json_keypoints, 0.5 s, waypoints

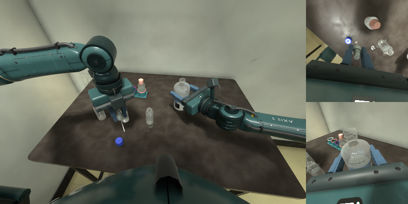R 509 -71 123, 78 60 -17, 63 -76 16, 64. L 353 142 123, 0 0 -100, 61 -79 0, 22. Base. Head 5 45. Camera 110 7 441, 70 6 -71, 9 -100 0
{"right": {"points": [415.0, -143.7, 143.0, 482.3, -39.3, 115.8, 534.8, -103.4, 129.4]}, "left": {"points": [352.5, 141.5, 242.9, 365.5, 124.9, 122.9, 339.6, 158.6, 122.9]}, "base": [0.0, 0.0, 0.000], "head": [0.088, 0.786]}

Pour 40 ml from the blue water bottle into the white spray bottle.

{"right": {"points": [414.0, -148.6, 129.9, 485.1, -47.2, 108.6, 530.5, -105.9, 110.3]}, "left": {"points": [352.4, 141.6, 243.0, 358.6, 133.7, 123.0, 346.2, 149.8, 123.0]}}
